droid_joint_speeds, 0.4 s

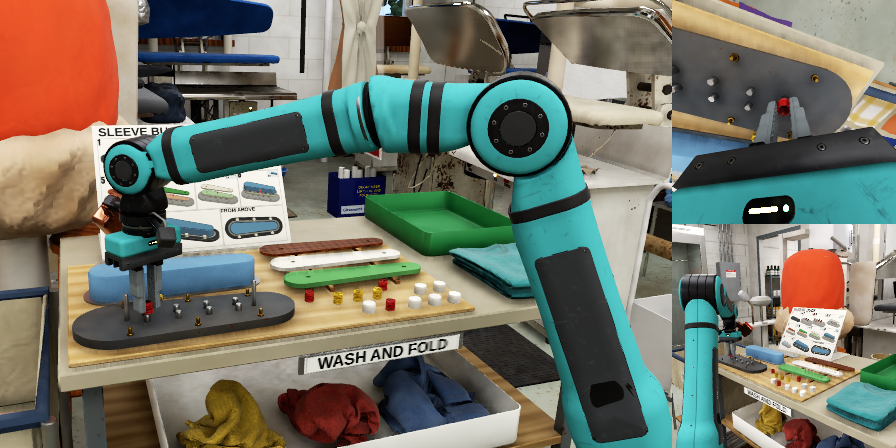R joints -21 18 88 0 74 22, 775 281 60, 0 0 -100, 1 100 0, 17. Base. Camera -37 863 490, 58 -76 -29, -79 -61 4

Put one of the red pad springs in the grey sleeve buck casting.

[0.00, 0.01, 0.04, 0.00, -0.05, 0.00, 0.92, 0.000, 0.000, 0.000]
